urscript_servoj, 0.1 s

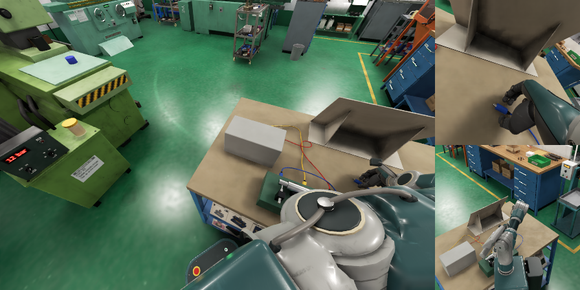R joints 52 122 -126 90 136 9 11, 25 -712 23, 12 4 -99, 21 -98 -2, 30, tips 15 24 124, 24 69 126, 7 70 126, -10 40 66, -22 39 59. Torso joints 751. Base. Head -30 52. Camera 114 -44 616, 53 -30 -79, -50 -87 0
servoj([0.9131, 2.1354, -2.2066, 1.5665, 2.3686, 0.1570, 0.1923])
rq_move(176)
set_thumb([0.015, 0.024, 0.124])
set_index([0.024, 0.069, 0.126])
set_middle([0.007, 0.070, 0.126])
set_ring([-0.010, 0.040, 0.066])
set_little([-0.022, 0.039, 0.059])
set_torso([0.751])
set_base([0.000, 0.000, 0.0000])
set_head([-0.5224, 0.9085])

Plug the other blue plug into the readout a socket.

servoj([0.9262, 2.1224, -2.2259, 1.5580, 2.3669, 0.1669, 0.1958])
set_little([-0.021, 0.039, 0.059])
set_base([0.000, 0.000, -0.0001])
set_head([-0.5202, 0.9083])
